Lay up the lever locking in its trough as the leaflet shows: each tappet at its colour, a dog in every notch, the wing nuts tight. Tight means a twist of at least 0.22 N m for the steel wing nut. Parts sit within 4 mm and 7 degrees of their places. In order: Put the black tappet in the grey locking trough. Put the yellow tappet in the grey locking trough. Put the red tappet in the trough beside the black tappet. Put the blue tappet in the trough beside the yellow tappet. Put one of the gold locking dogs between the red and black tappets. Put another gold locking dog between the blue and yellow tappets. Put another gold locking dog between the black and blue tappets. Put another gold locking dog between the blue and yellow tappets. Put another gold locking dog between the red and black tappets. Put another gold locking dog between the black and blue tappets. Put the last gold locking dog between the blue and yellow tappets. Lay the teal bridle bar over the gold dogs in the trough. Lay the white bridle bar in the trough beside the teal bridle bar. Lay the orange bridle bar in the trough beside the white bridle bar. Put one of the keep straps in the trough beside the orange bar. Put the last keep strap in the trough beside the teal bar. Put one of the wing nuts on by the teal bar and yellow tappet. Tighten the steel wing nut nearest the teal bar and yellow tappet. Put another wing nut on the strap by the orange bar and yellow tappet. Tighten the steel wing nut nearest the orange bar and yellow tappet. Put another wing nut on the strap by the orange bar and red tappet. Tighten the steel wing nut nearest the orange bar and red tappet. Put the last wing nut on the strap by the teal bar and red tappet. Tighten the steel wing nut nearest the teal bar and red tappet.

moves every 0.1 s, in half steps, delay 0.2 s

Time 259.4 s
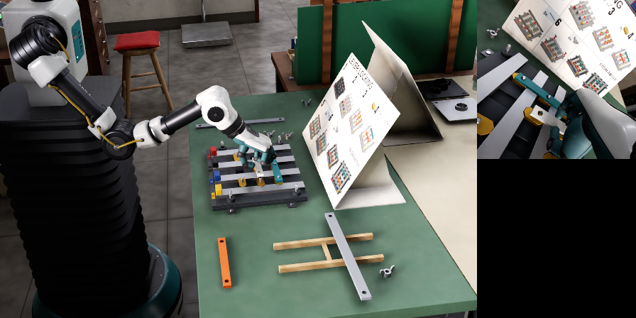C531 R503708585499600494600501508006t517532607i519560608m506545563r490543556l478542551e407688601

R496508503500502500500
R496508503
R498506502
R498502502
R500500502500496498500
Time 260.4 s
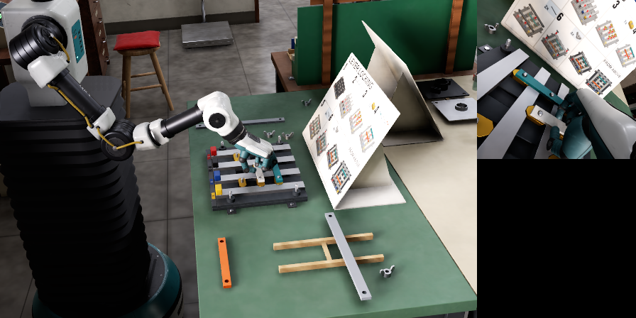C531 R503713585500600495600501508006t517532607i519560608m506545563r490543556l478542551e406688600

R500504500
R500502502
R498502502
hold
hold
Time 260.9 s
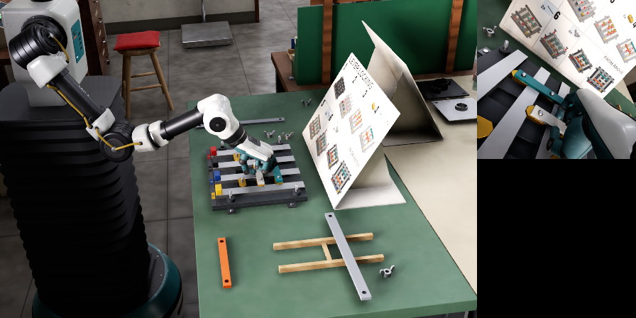C531 R503714585499600501600501507006t517532606i519560608m506545563r490543556l478542551e406688598

R498496502
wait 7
Rt500503499i500494497
R498498500t500501500i500498499
R496502501t500499500i500501500
Rt500496500i500503500
Rt500494500i500505500
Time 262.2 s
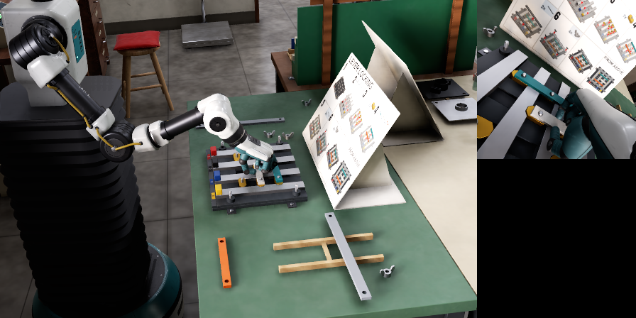C531 R503713585499600501600501507006t517532607i518561608m506545563r490543556l478542551e406688598

Rt500492502i499508500m500499505r500498504l500499504
Rt500496500i499509500m500498507l500499503
Rt500499500i498508500m500498508r500498507l501498506
Rt500500499m500500506r500500504l500499503
Ri498506500m500501504r500500503l500500503
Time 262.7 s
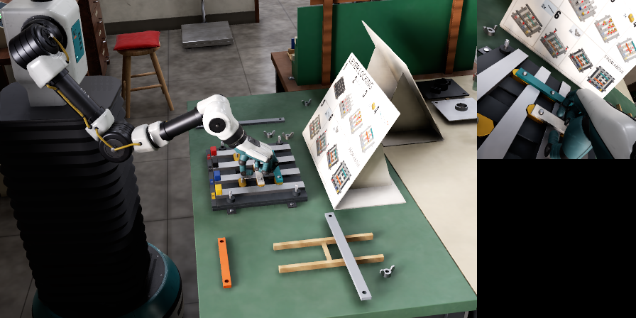C531 R503714585499600501600501507015t517525607i518567607m506543569r490541559l478541554e406688598

R502496502i498505501r500500502l500500502
R502492502r500500502
R502488502m500500501r500500502
R502482502i499504502r500500502l500500501
R502474498i499503502
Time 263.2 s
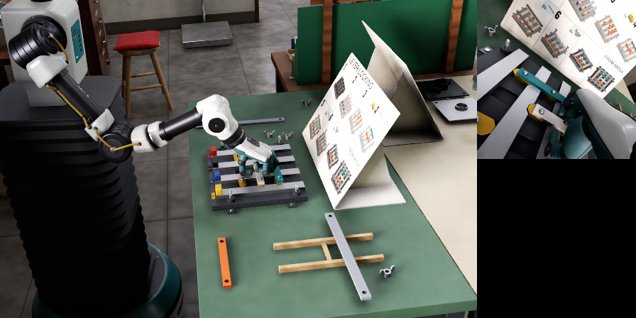C531 R503714585499600501600501507017t517525606i517570607m506544574r490541564l478540558e406688598

R493460473i500498500r500499501
R482450440i501496499l501500501
R471460406500498498500
R465478387t500501500l501499501
R463492377500498500500i500499500
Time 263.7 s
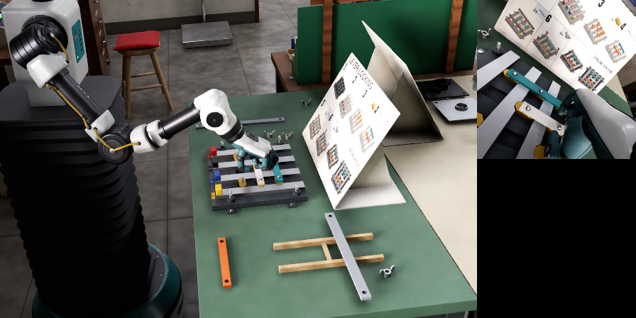C531 R502706578499600500600501507017t517525606i517570608m506544574r490540566l479540559e406687593

R463494375500498500500
R463496377
R463496377500498500500
R466494378
R466496378498498498500
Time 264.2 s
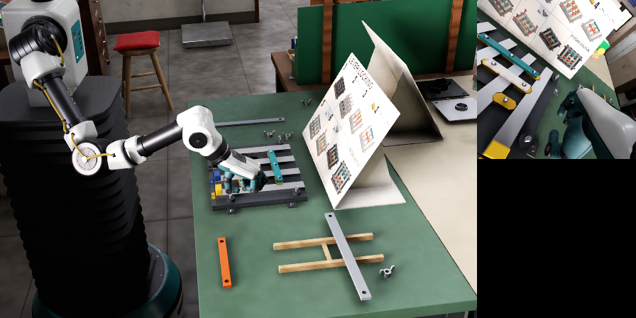C531 R493705548499600501600501509015t517526606i517569608m506544574r490540566l479539560e397682567

R464496379498498498500
R463496377
R463498377500498500500
R464502383
R472512412500498498500
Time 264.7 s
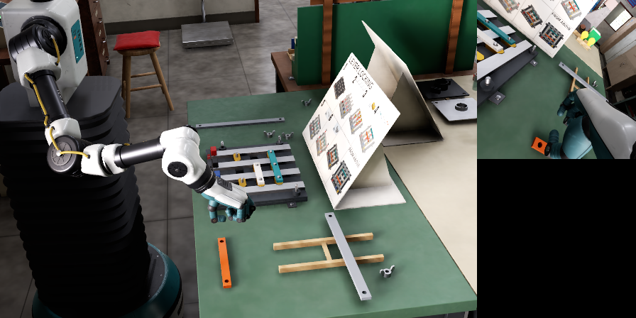C531 R485705518499600500599501510015t517526606i517569608m506544574r490540566l479539560e390670549

R481518445
R489516478
R495504493
R498498502498500500500
hold
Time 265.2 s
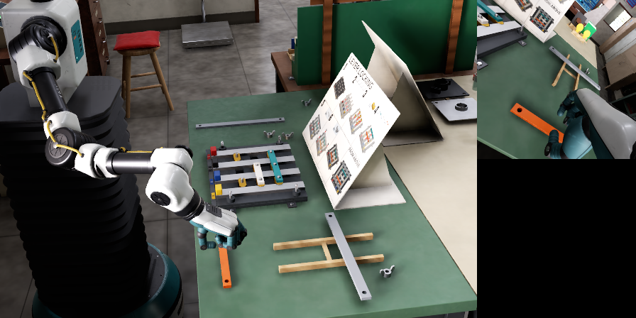C531 R480709501500600500599500511015t517526606i517569608m506544574r490540566l479539560e392663544

hold
R496496503
hold
R496502503
R498514502
R498530502
R498544502
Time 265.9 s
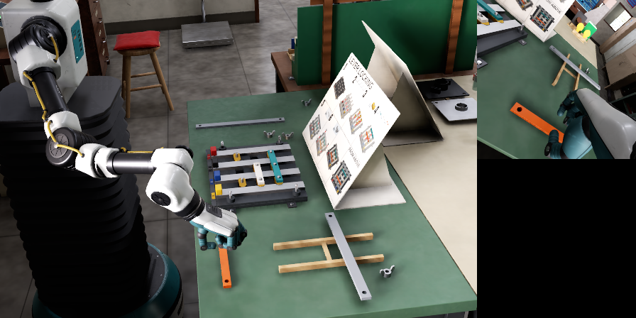C531 R480710501500600500599500511015t517526606i517569608m506544574r490540566l479539560e393663545

R496544503
R496534503
R498518502
R498508502
hold
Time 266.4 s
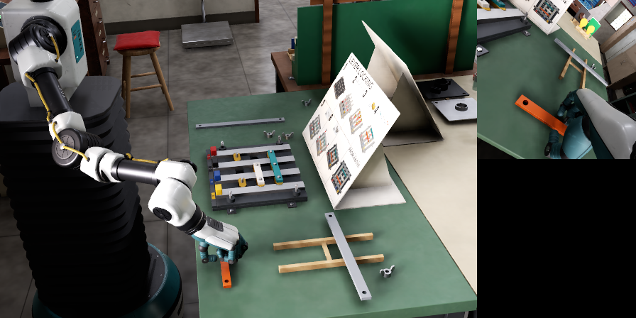C531 R480719501500600500599500511015t517526606i517569608m506544574r490540566l479539560e395665547

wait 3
R496498503
R495498505
hold
Ri500501501
hold
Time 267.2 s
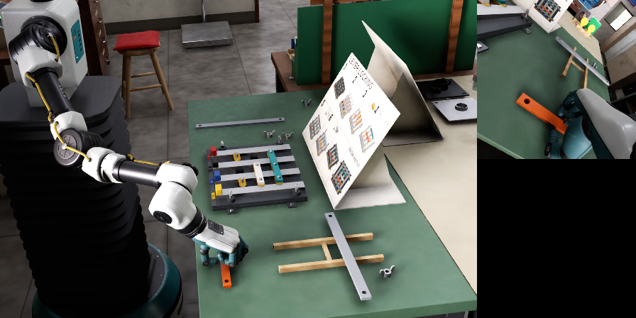C531 R481721501500600500599500511015t517526606i517568607m506544574r490540566l479539560e396665548

hold
Rt500504500i500496501
hold
Rt500504500i500496500
Rt500503500i500495500
hold
Rt500497500i500496501
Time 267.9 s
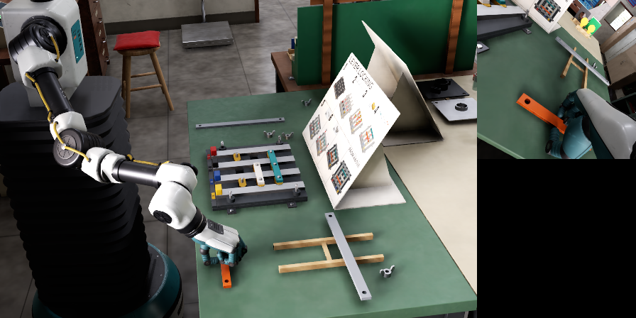C531 R481721502500600500599500511010t517530606i518565607m506544574r490540566l479539560e395665547

Rt500498500i500500501
Rt500501499i500498499m500500499r500500499l500501499
Rt501505498i501496498m500500497r500500497l500500497
R496498503t501505498i501495498l501500497
R496494503t501506498i501494498m500500497r500500497l501500497
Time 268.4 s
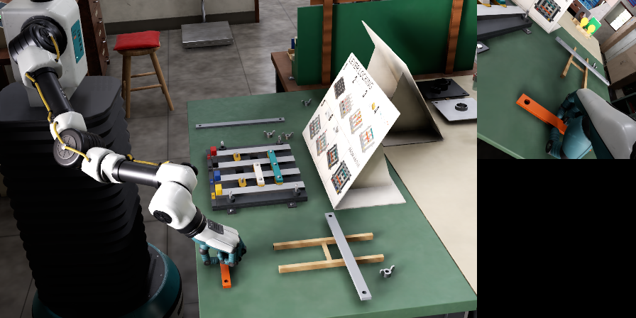C531 R481721502500600500599500511008t517530606i518562607m507544574r490540566l479539559e395665547

Rm500500497r500500497l501501497
Ri501494498m500500497r500500497
Ri501493498m500500497r500500497l500500498
R498496502t500505498m500500497r500500497l500500498
R498494502i501493497m500500497l500500498
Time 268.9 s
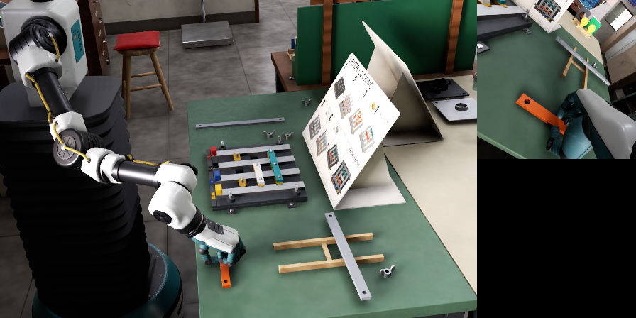C531 R480721502500600500599500511005t518532606i518561607m507544569r490540561l479540555e395665547

R498492502m500500497r500501498l500501498
R498488502m500500497
R498480502r499501499l500501499
R497466505
R496440511m500501499r499501499l500501499
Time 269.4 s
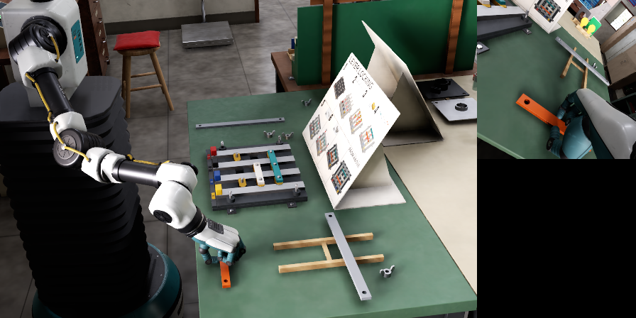C531 R481720501500600500599500511005t518532606i518561608m507544564r491540558l479541552e395665547

R499420527
R503424558
R506444591r500502499
R506470611
R507484617
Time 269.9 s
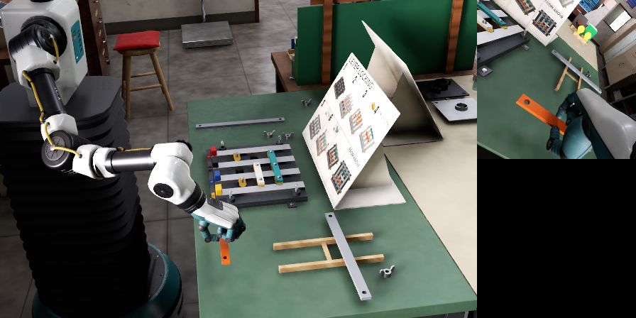C531 R481706511500600499599500511006t518532606i518561608m507545563r490542557l478542551e387666544

R509494617500500500500
R511494618
R511494616
R511494618
R509496617
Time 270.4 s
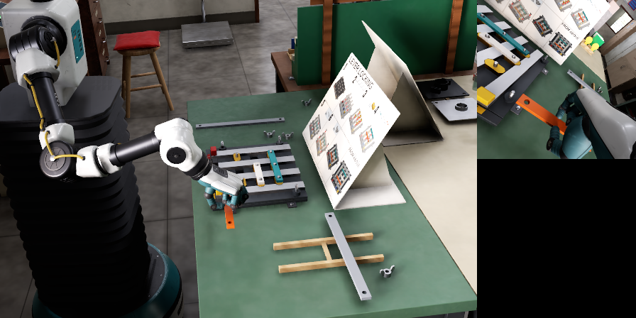C531 R484704538500600499599500511006t518532606i518561608m507545563r490543556l478542551e385677552

R509494617
R509496617
R509496616
R511496616498500500500
R512496614
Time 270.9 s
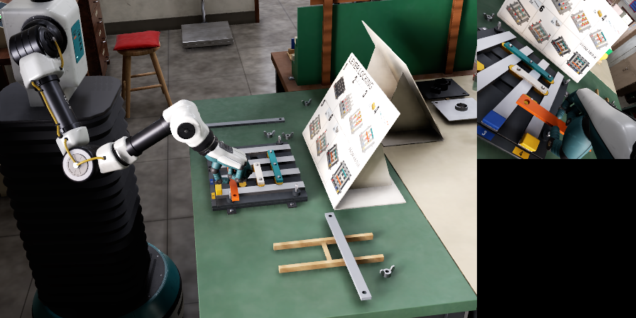C531 R486704563500600499599500511006t518532606i518561608m507545563r490543556l478542551e390687568

R513498616
R509504608
R507510584
R500514551
R498510523
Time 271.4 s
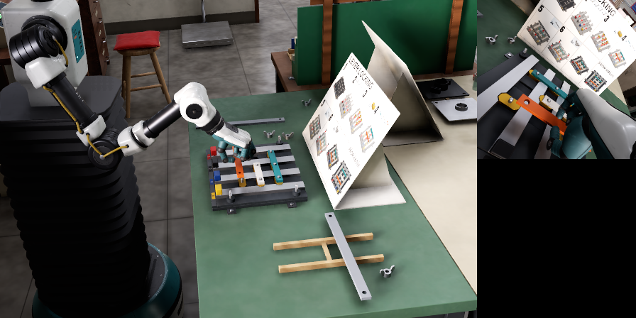C531 R489705590500600498599500511006t518532606i518561608m507545563r490543556l478542551e397694598

R497504507
hold
hold
hold
hold
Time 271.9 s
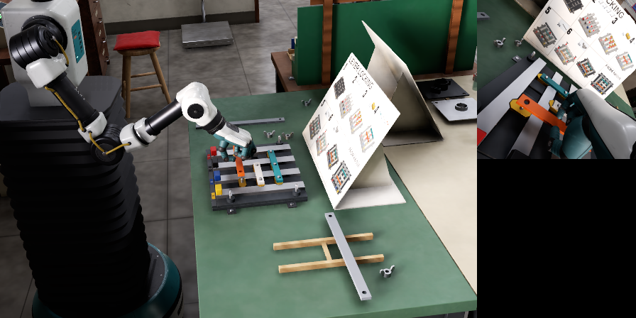C531 R489708594500600498599500511006t518532606i518561608m507545563r490543556l478542551e396694605

hold
R500494502
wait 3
R498498502
R498502502496498499500
R498506500492498500500
R498508502
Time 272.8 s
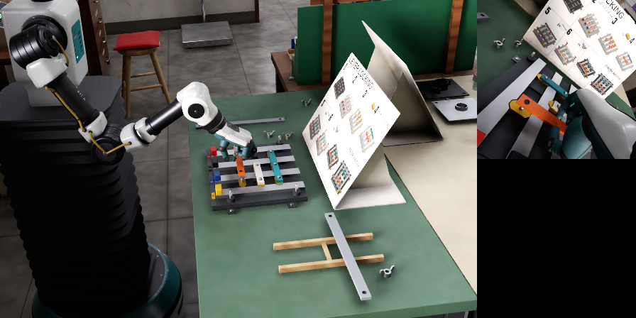C531 R490707594500600498599500511006t518532606i518561608m507545563r490543556l478542551e397694606

R500506502
R500506502
R498506500
R498506502
R498504502
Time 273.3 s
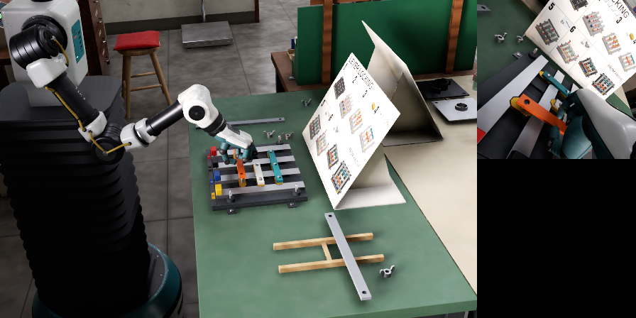C531 R490710594500600495599501512006t518532606i518561608m507545563r490543556l478542551e396694607

R496502503
R496502501500502500500
R496502501
R498502502502500500500
R498502502504498499500
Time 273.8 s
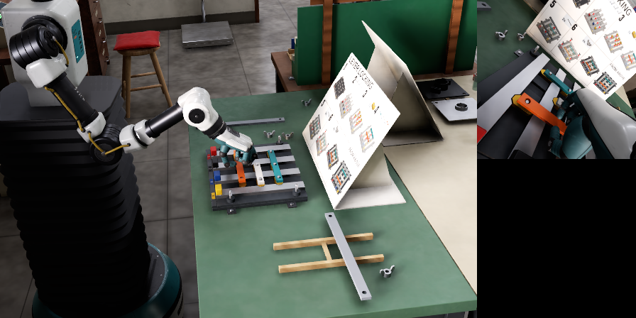C531 R490712594500600495599501512006t518532606i518561608m507545563r490543556l478542551e395695607

R498502502506498501500
R498504500
R498504500
hold
hold
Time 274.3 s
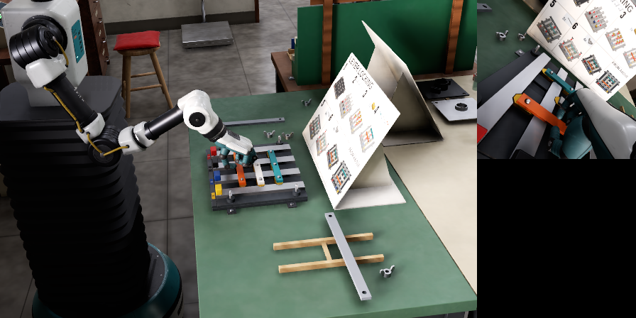C531 R490714594500600498599501512006t518532606i518561608m507545563r490543556l478542551e395695605

R498496502
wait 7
Rt499504498i501494497
R498498502t500501499i501498499
R498500500t500499500i500501500
Rt500496500i500503500
Rt500494500i499505500
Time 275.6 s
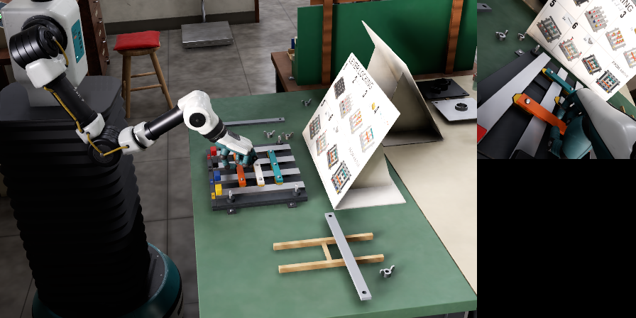C531 R490714594500600498599501512006t518532606i518561608m507545563r490543556l478542551e395695605

Rt499490500i498510500m500499505r500500503l501498502
Rt499494501i499508500m500498507r500499504l500498505
Rt499497500i499507500m500498508r500498507l500499504
Ri499506500m500500506l500499503
Ri499505501m500501504r500500503l500500502
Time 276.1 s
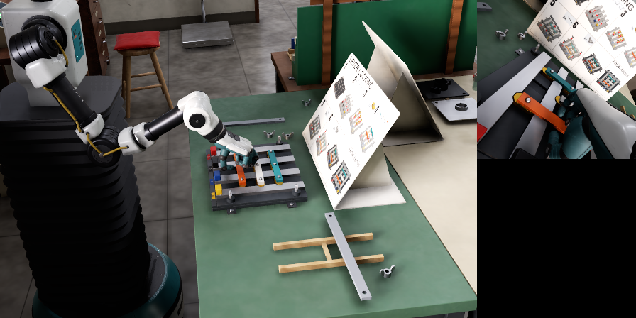C531 R489714594500600498599501512018t517522607i517568607m507543568r490542559l478540554e394695605

Ri499505501m500501503r500500502
R502494502r500500502l501500502
R502490502i499505501l501500502
R502482502r500500502
R501474506500498500500i499504502r500499501l500500502
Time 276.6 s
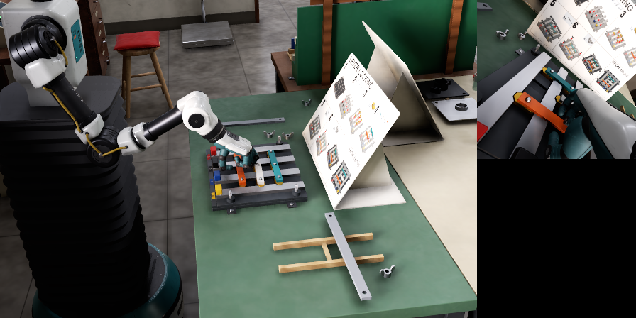C531 R489714594500600498599500512019t517523606i517570607m507544574r490541564l478539557e394695605

R505472524500480500500
R509474545502458500500i500498500
R512478563502440500500i500496499
R514484571502432500500
R515484575500428500500i500498499
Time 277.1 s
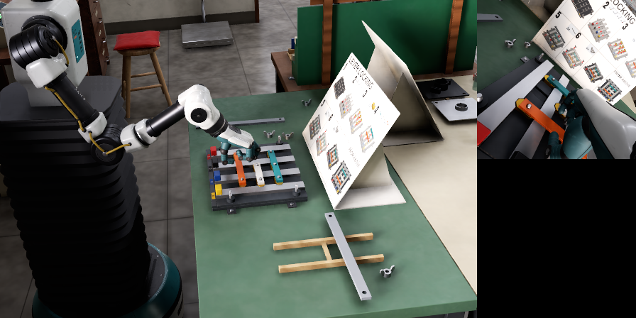C531 R491710597500600498597500525021t517523606i516574609m507544574r490540566l478539560e397694605

R515482575500428500500
R515480575502430500500
R515480575502430502500
R515480575502428502500
R514480569502434500500
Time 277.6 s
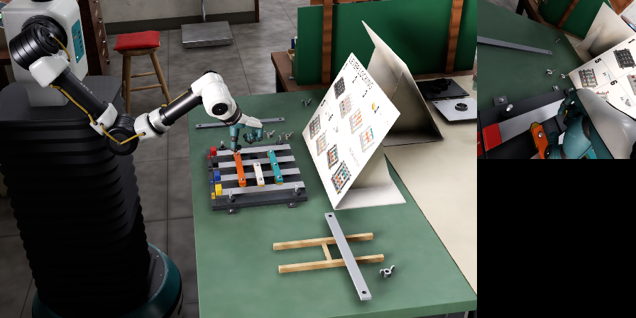C531 R495706614501600499568500574019t516523606i517570607m507544574r490540566l478539560e408687609

R509486547502456500500
hold
R499496504500496500500
R496496501
hold
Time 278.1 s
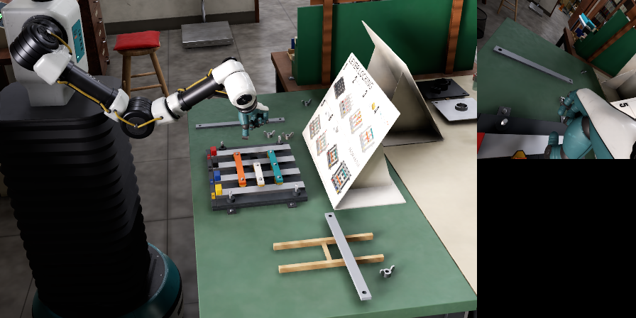C531 R498703627500600500530500595019t516523606i517570607m507544574r490540566l478539560e419678613

B499500504
B498498516
B496496532
B493494548
B491492560
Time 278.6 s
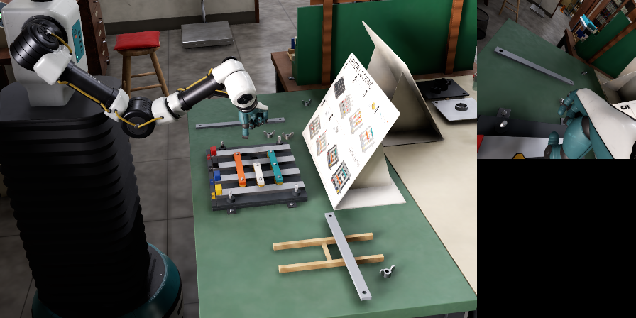C531 R498703631500600500527500596019t516523606i517570607m507544574r490540566l478539560e419678615

B490491569
B490491572
B490491570
B491492562
B493494551
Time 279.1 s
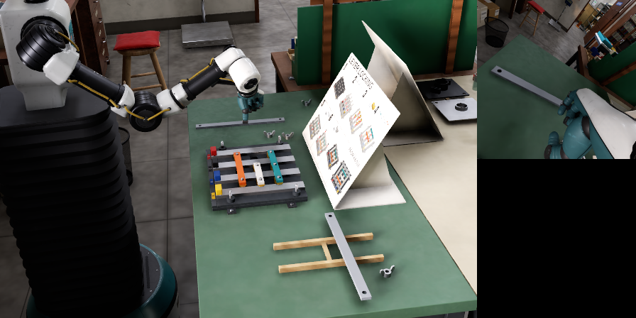C531 R495703656500600501507499600019t516523606i517570607m507544574r490540566l478539560e421678625

B495496537
B497498520
hold
R498496500
hold
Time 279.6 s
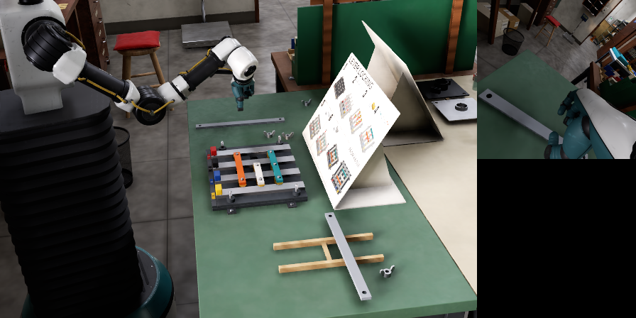C531 R489703676500600500491500600019t516523606i517570607m507544574r490540566l478539560e422677633

hold
hold
hold
hold
R498516500
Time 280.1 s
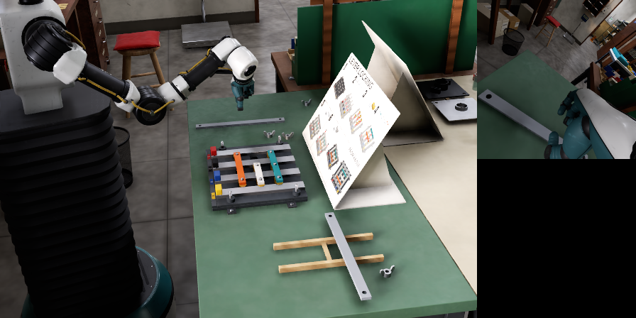C531 R489703676500600501491500600019t516523606i517570607m507544574r490540566l478539560e422678633

R500538500
R500564500
R502570500
R500562500
R500544500
R500522500
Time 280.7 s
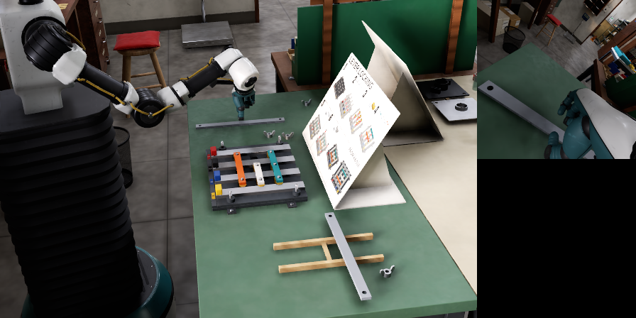C531 R490714676500600500491500600019t516523606i517570607m507544574r490540566l478539560e420679632

R498510500
hold
hold
R498496502
hold
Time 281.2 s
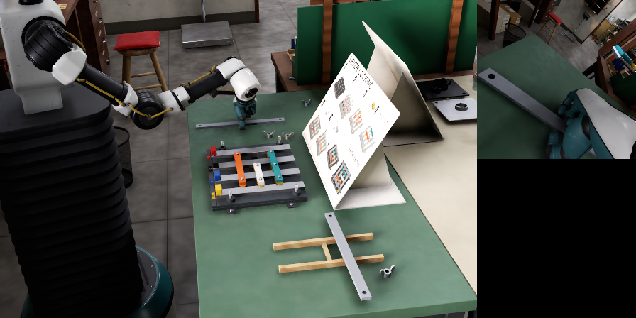C531 R490721676500600500491500600019t516523606i517570607m507544574r490540566l478539560e420680631

Ri500500501
Rt501504500i501496500
hold
Rt501504500i501495500
Rt500503500i500495500
Rt500502500
Rt499497500i500495500
Rt500499499i500498499
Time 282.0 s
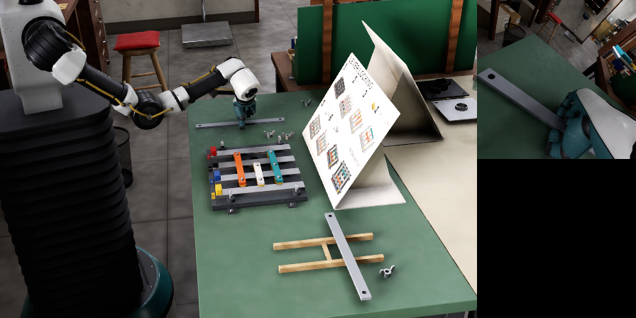C531 R490721676500600501491500600012t517527606i518565608m507544574r490540566l478539560e420680631

Rt501507497i502492496m500500498r500501498l501500498
R498498500t502515494i503487492m500500497r500500497
Rt502517493i503485491m500500497l501500497
Ri503483491m500500497r500500497
R498500502t502517493m500500497r500500497l501500498
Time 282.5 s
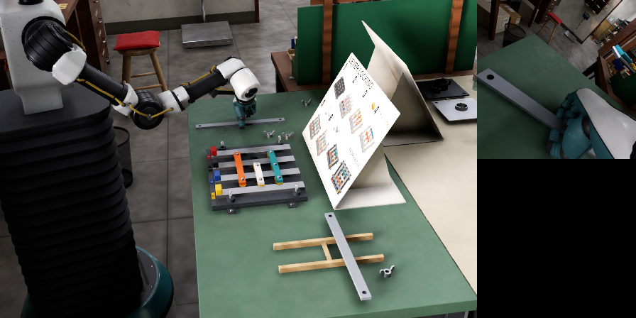C531 R490721676500600500491500600009t518529605i519562607m507544572r490540564l479539558e420680631

Rt502517492i504482490m500500497l500500498
Rm500500497r500500497l500500498
Rm500500497l500500498
hold
Rm500500497r500501497l500501498
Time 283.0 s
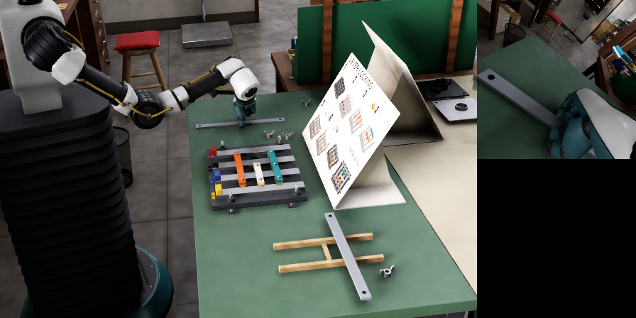C531 R490720676500600500491500600008t517530606i518563608m507544568r490540561l479540555e420680631

hold
hold
R498498502m500501498r500501499l500501498
R498492502
R498486502
R498476500t502517491i504482489r499501499
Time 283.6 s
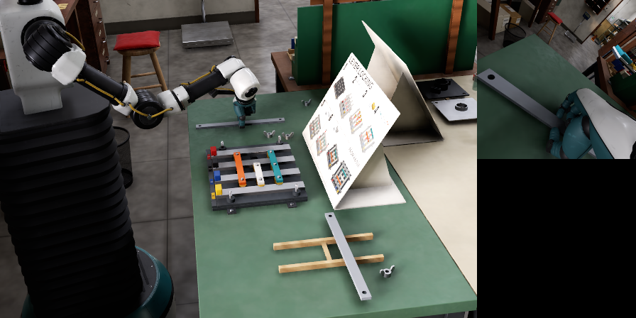C531 R490720676500600500491500600008t517530606i518563608m507544564r490541557l478541552e420680631

R495452493500506498500
R494430480500512498500
R492428456500524500500
R492446435500534500500
R489470420500540502500
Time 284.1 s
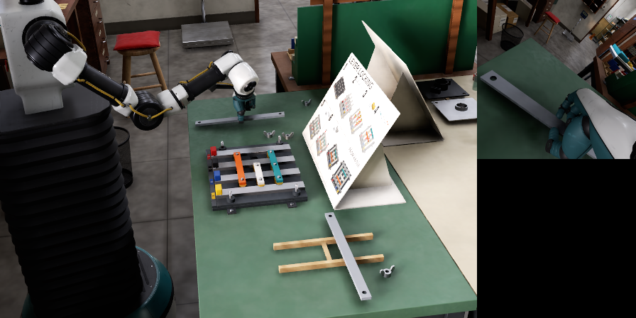C531 R490713674501600500495500600009t518530607i518562608m507545563r490542556l478541551e419681631

R487484420500542500500
R487490420500544500500
R487494422500542500500
R489494420500542500500
R489496420500542502500
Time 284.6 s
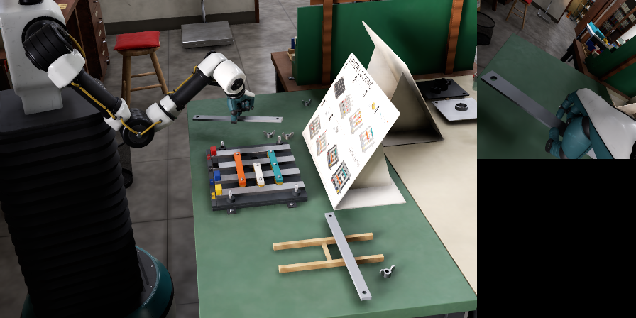C531 R488706656501600501527499596009t518530607i518562608m507545563r490542556l478541551e413689617

R491494421498544500500
R489496420498542500500
R489494420500542500500
R489494420500542500500
R489492420500544500500
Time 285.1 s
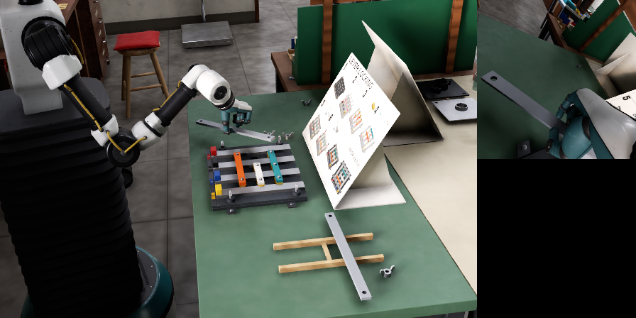C531 R486706637501600500559499581009t518530607i518562608m507545563r490542556l478541551e405695599

R489492422498542500500
R489490422500542500500t500518489r500501500
R487488420500542500500
R488488418500544500500
R487488420498544500500
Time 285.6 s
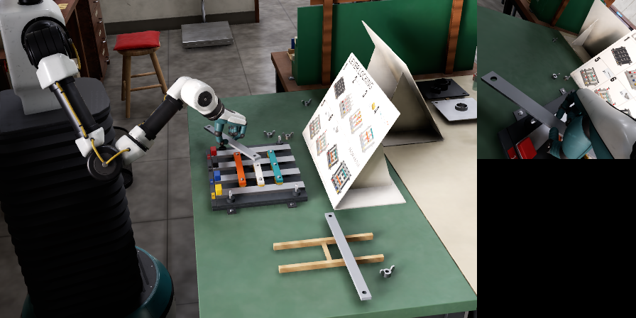C531 R484706618501600500583499555009t518530607i518562608m507545563r490542556l478541551e398693577

R487486420498544500500
R488486424500540500500
R492486439500532500500
R496490460500524502500
R498492481
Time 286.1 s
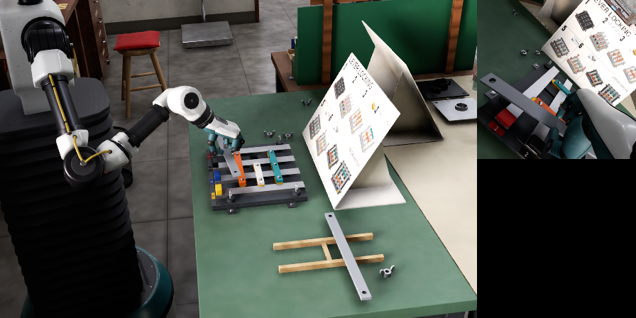C531 R481704596501600500598499520009t518530607i518562608m507545563r490543556l478541551e391676547

R500494492500506500500
R498494498
hold
hold
hold
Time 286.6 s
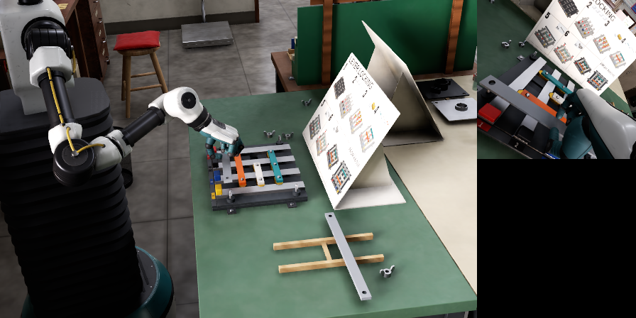C531 R481703592500600500599500511009t518530608i518562608m507545563r490543556l478541551e391671543

hold
hold
R501496504
hold
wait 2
R499496504502500502500
